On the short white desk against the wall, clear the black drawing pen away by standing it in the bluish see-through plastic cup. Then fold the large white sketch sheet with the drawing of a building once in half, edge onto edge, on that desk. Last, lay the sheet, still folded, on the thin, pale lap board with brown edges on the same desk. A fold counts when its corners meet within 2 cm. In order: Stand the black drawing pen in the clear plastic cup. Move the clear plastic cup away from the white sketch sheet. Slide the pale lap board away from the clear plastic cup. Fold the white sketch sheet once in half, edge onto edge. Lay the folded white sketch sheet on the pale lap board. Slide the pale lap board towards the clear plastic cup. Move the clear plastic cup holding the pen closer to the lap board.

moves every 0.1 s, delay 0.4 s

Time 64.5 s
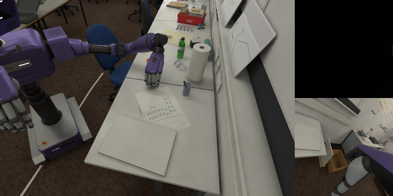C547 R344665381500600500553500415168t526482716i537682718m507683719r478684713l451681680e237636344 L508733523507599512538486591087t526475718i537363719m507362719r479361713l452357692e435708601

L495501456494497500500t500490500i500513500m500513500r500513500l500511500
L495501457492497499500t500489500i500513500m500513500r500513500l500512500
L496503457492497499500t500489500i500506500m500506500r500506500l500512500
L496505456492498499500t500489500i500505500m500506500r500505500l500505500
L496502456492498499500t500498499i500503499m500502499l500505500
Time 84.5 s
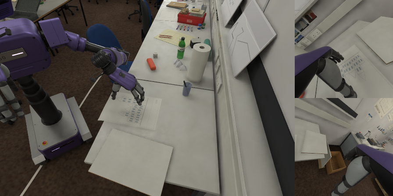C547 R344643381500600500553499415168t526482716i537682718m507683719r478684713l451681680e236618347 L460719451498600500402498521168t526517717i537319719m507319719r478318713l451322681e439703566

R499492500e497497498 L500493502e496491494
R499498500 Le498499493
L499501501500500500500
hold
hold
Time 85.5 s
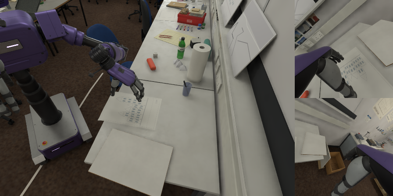C547 R344636381500600500553500415168t526482716i537682718m507683719r478684713l451681680e235611348 L460711452498600500402498521168t526516717i537319719m507319719r478318713l451322681e438694567

hold
hold
hold
hold
hold
hold
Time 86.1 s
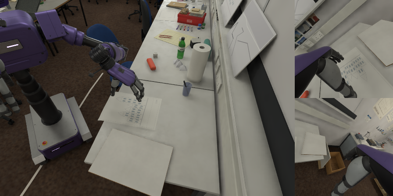C547 R344636381500600500553500415168t526482716i537682718m507683719r478684713l451681680e235611348 L460712451498600500402498521168t526516717i537319719m507319719r478318713l451322681e438694567

hold
hold
hold
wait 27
Lt500501500i499500500m500505500
Li496499500m500534494r500522502l500505502
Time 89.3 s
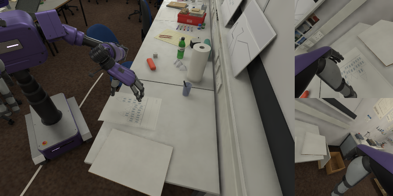C547 R344636381500600500553500415168t526482716i537682718m507683719r478684713l451681680e235611348 L460712451498600500402498521168t526516717i537319719m507319719r478318713l451322681e438694567

Lt500501500i493499499m501581468r500566488l503544510
Lt500501500i492499499m503590427r503602441l510594486
Li494498499m503557425r504577411l511597436
Lm502518453r504533431l506552420
Lm501502485l500507449
Lm501500495l500497484
Lr500499493l501498492
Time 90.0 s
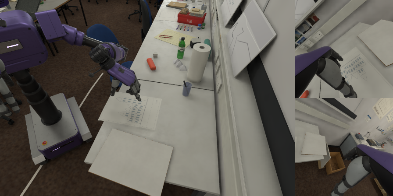C547 R344636381500600500553500415168t526482716i537682718m507683719r478684713l451681680e235611348 L460712452498600501402498521122t526518716i527319718m510421647r481427650l462424660e438694567

hold
Lr500500497l501500497
Lr500499499
hold
L499499501499500498500t500486502i500514502
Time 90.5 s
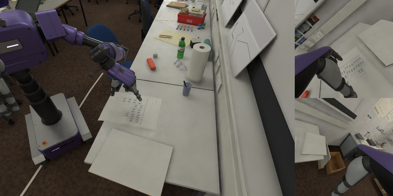C547 R344636381500600500553500415168t526482716i537682718m507683719r478684713l451681680e235611348 L460712451498600500402498521122t526518716i526318717m511424630r483430617l463431605e438694567

L496500501499499495500t500483502i500518502e502496498
L493501500498499490500t500486501i500515501e504491502
L491501500497499486500t500491500i500511500e503493503
L488504500497499484500t500491500i500511500e499502500
L488505500496499484500t500490500i500511500
L487505499497499484500t500491500i500511500
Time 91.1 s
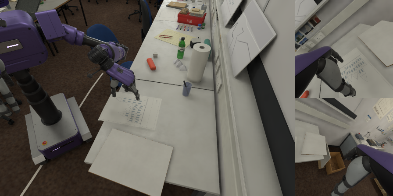C547 R344636381500600500553500415168t526482716i537682718m507683719r478684713l451681680e235610348 L460712451506600499402506520096t526502718i526336720m511424630r483429616l463432605e438692569

L488505499497499484500t500491500i500511500
L488506499497499484500t500491500i500511500
L489506498497500484500t500491500i500512500e489525489
L486505499497500484500t500491500i500512500e478541489
L479507502497499485500t500491500i500512500e470550490
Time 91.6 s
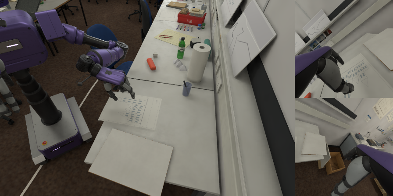C547 R344636381500600500553500415168t526482716i537682718m507683719r478684713l451681680e235610348 L456713450538592493409539516072t526487718i526355720m511424630r483429616l463432605e437694571

L469508507497499484500t500490500i500511500e465552493
L457509511497500484500t500490500i500506500e460553497
L450510512498500485500t500489500i500504500e456554499
L448510512498500487500t500499499i500504499l500500499e447554502
L449511512498500488500t501490498i501513498m500500496r500500496l500499497e440552508
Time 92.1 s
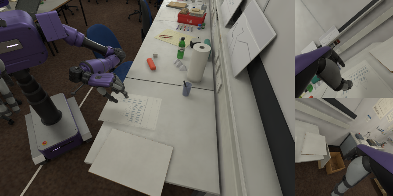C547 R344636381500600500553500415168t526482716i537682718m507683719r478684713l451681680e235610348 L448715450564576488425565512047t527472718i527374720m511424630r483429616l463432605e426712570

L452513513498501489500t500496500i500502500m499500500r500500499l500500499e449539511
L457519513499501491500t500486498i500507498m500500498r500500498l501500498e466524511
L464529513499502493500t499500501i499493501m500500502r500500502l500501502e478513512
L471537513500502496500i499494501e479510517
L480540513501502499500e470511526
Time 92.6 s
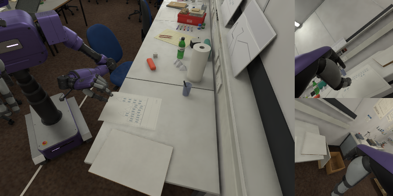C547 R344636381500600500553500415168t526482716i537682718m507683719r478684713l451681680e235610349 L422718457581557484444582510029t527459717i527384719m511424628r483430614l463431603e400737575

L487538512501501501500e464510529
L491532511e466509526
L494522508500501501500e475506518
R499500501 L497511504e488504507
L499503502e497503498
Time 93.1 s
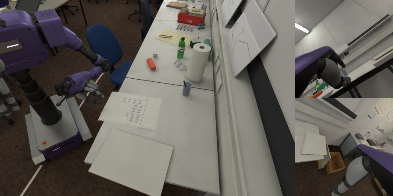C547 R344636381500600500553500415168t526482716i537682718m507683719r478684713l451681680e235610349 L408735463585549481452587510031t526458718i527378719m511424630r483430616l462432605e385742588

L500499501501500501500
hold
hold
hold
hold
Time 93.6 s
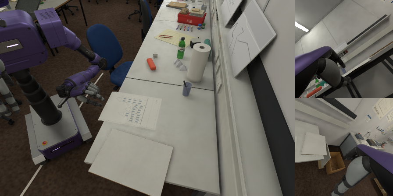C547 R344636381500600500553500415168t526482716i537682718m507683719r478684713l451681680e235611348 L406741465584550480452587511031t526458718i527378720m511424630r483430616l462432605e378743595

hold
L500500500
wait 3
L505500499e493504498
L511501498e486506502
L514502497e482507503
